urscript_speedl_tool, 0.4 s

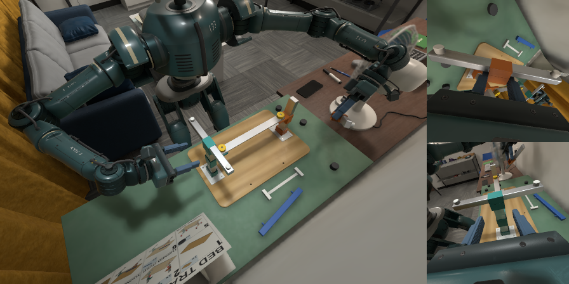R -90 486 276, 78 37 49, 53 0 -84, 62. L 398 512 438, -53 77 -34, -43 -60 -68, 38. Base. Camera 697, -3 83 55, 100 4 0

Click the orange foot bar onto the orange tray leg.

speedl(in_tool([0.000, 0.000, 0.000, 0.00, 0.00, 0.00]), a=5) # right
rq_move(111) # right
speedl(in_tool([-0.072, 0.041, -0.023, -0.18, -0.04, 0.68]), a=5) # left
rq_move(254) # left
set_base([0.000, 0.000, 0.000])
